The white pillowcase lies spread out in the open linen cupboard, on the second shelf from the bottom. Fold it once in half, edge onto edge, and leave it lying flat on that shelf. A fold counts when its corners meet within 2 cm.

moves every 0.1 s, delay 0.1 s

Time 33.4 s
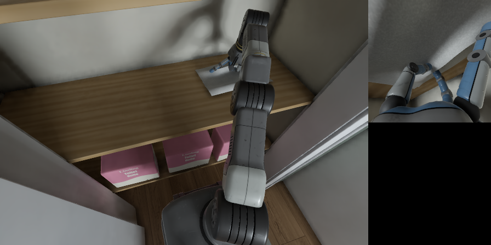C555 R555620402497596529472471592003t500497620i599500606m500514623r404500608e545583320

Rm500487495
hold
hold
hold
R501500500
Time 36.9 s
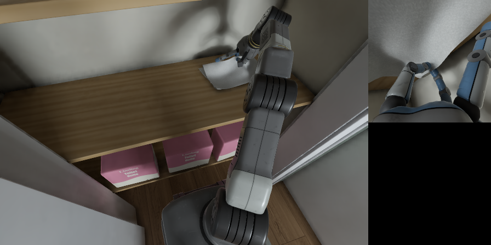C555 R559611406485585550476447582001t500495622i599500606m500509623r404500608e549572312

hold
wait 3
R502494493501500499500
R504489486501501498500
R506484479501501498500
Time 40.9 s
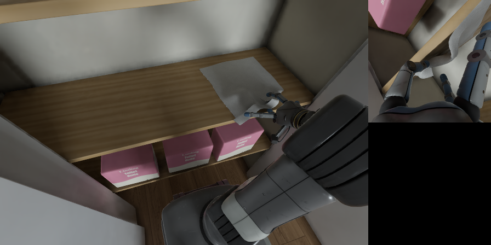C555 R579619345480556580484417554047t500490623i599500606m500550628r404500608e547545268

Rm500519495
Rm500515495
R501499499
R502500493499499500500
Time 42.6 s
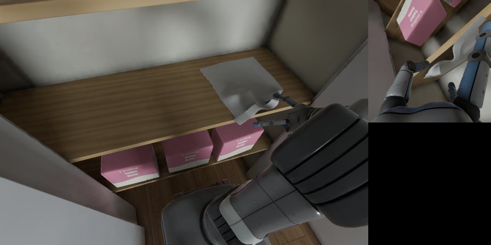C555 R582617333482577561478436574072t500489623i599500606m500574622r404500608e542544264

Rt500483500i482500514m500487503r519500512
Rt500480500i485500511m500487502r520500511
Rt500478500i485500510m500489501r520500509
Ri493500504m500490500r518500506
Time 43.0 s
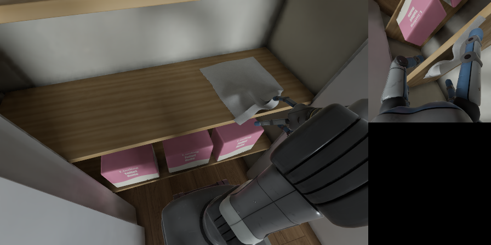C555 R582617333482577562478436574078t500469624i583500619m500560625r423500621e542544264

Rm500491499r515500504
Rm500492499r510500502
Rm500492499r509500501
Rm500494499r507500500
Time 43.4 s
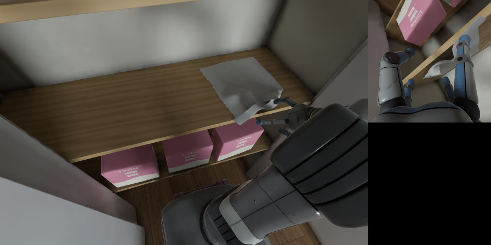C555 R582617333482577562478436574081t500455623i575500624m500550624r440500626e542544264

Ri504500498r506500499
Rr506500499
Rr506500499
R500498500i501500500r507500499
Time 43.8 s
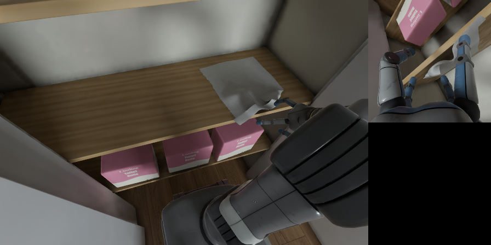C555 R582617333482577562478436574076t500455623i577500622m500545623r449500625e542544264

R500495501497500499500r506500498
R500490502494500498500
R498486503491500498500i497500501
R497484504489499497500i497500501
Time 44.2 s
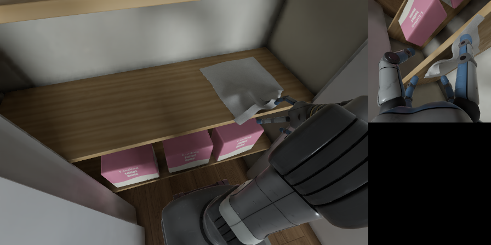C555 R582614333483581556477441578076t500455623i576500623m500545623r455500623e540544264

R496484507486499496500i496500501
R495486511485500496500i495500501
R492490517484500496500i494500501
R489494523484500496500i493500501
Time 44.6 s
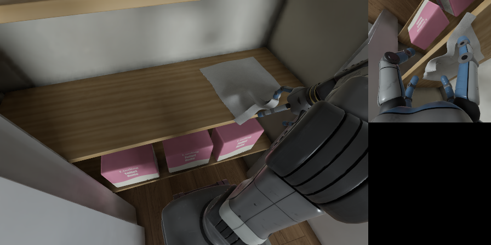C555 R580609336489592537474461588076t500455623i571500624m500545623r455500623e542545268

R486496533485500495500i492500501
R483498541486500496500i492500501
R481501545488500497500i492500501
R481503545491500498500i492500500
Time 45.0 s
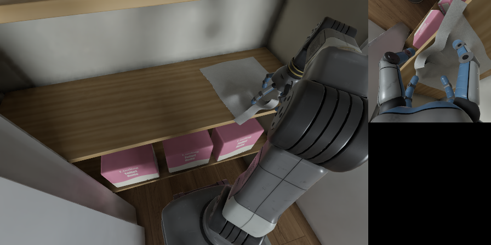C555 R572608353496599512471487595076t500455623i560500626m500545623r455500623e546550285

R481507544494500498500i493500500
R482512544496500499500i493500499
R483515542497500499500i493500499
R484517538497500499500i493500499
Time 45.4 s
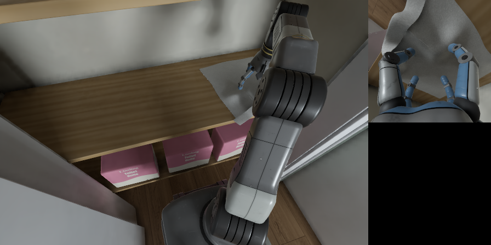C555 R564613372499600503471497596077t500455623i551500625m500545623r455500623e547564306

R488519529498500499500i494500498
R492520519499500499500
R496516509500500500500i497500499
R499512503
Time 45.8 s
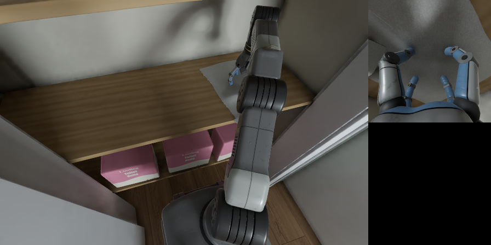C555 R560621381500600500472501596077t500455623i545500623m500545623r455500623e546577316

R501506500
R501504500
hold
hold
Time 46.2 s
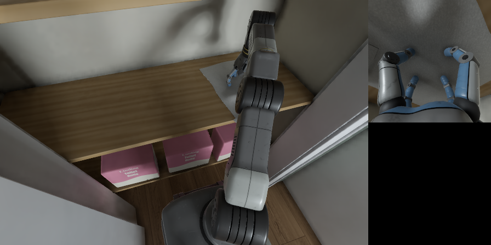C555 R560622382500600500472500596077t500455623i545500623m500545623r455500623e547577317

R503504493
R505504485
R508503478
R509503473
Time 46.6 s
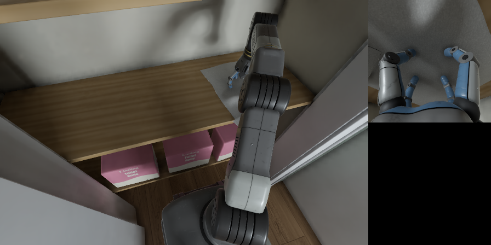C555 R562622377500600500472500596075t500457623i545500623m500545623r455500623e547569311

R510503471
R509503471
R509503471
R509503471
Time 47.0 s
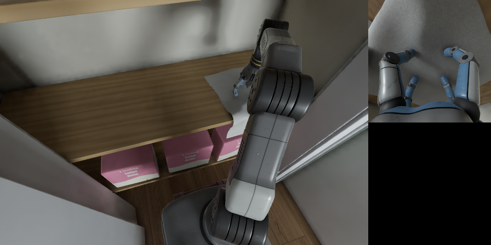C555 R566622364500600500472500596075t500457623i545500623m500545623r455500623e546559300

R508503475
R507503480
R504503488
hold
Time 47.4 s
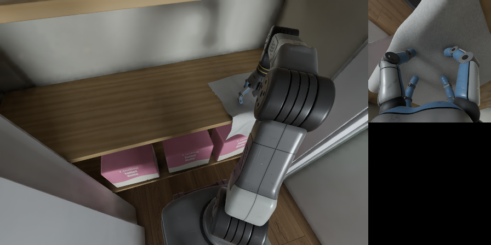C555 R568622357499600500472500596075t500457623i545500623m500545623r455500623e546554294

R502503498
hold
hold
hold
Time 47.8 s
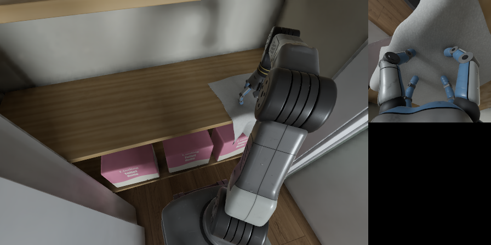C555 R568622357499600500472500596075t500457623i545500623m500545623r455500623e546554294

hold
hold
hold
hold
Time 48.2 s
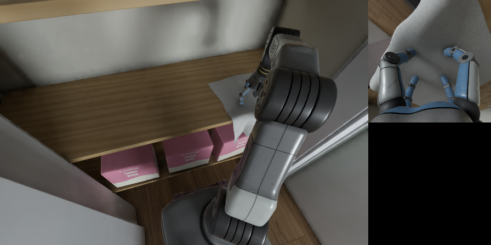C555 R568622357499600500472500596075t500457623i545500623m500545623r455500623e546554294

hold
hold
hold
hold
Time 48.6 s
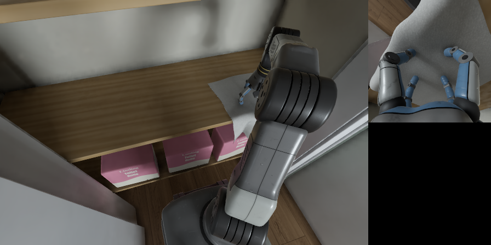C555 R568622357499600500472500596075t500457623i545500623m500545623r455500623e546554294

hold
hold
hold
hold
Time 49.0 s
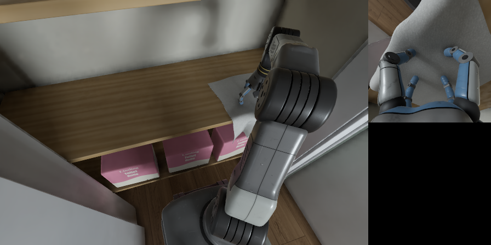C555 R568622357499600500472500596075t500457623i545500623m500545623r455500623e546554294

hold
hold
hold
hold
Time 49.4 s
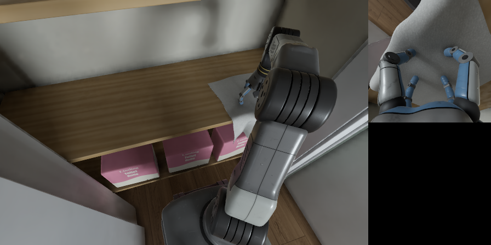C555 R568622357499600500472500596075t500457623i545500623m500545623r455500623e546554294

hold
hold
hold
R501503499
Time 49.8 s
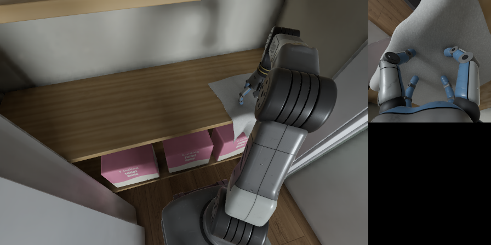C555 R568622357499600500472500596075t500457623i545500623m500545623r455500623e546554294

R498503504
R495503510500501499500
R493503515
R491503518500501500500
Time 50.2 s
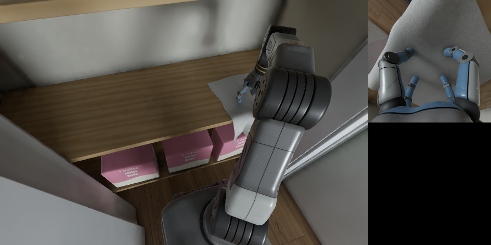C555 R566622361500600500472500596075t500455623i544500623m500543623r455500623e546556297

R490503519500502500500
R490503520
R490503520500501500500
R490504519500502500500
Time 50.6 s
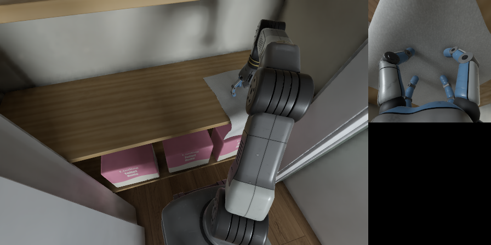C555 R561622370500600499475501597075t500454623i544500623m500542623r455500623e545562304

R490504519
R490504519501501500500
R492504517501501500500
R493504514500501500500
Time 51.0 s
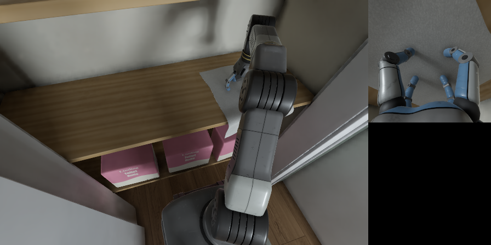C555 R557622377500600500477500597075t500454623i544500623m500543623r455500623e544568311

R496504509
hold
hold
hold
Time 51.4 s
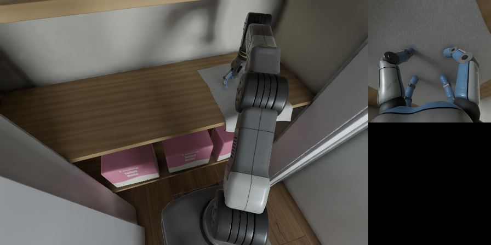C555 R556622379500600500477500597075t500454623i544500623m500543623r455500623e544570313

hold
hold
hold
hold
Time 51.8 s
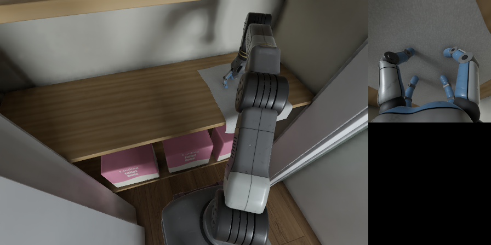C555 R556622379500600500477500597075t500454623i544500623m500543623r455500623e544570313

hold
hold
hold
hold
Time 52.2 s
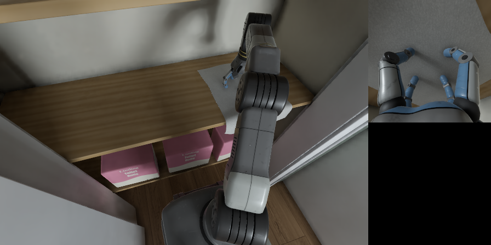C555 R556622379500600500477500597075t500454623i544500623m500543623r455500623e544570313

hold
hold
hold
hold
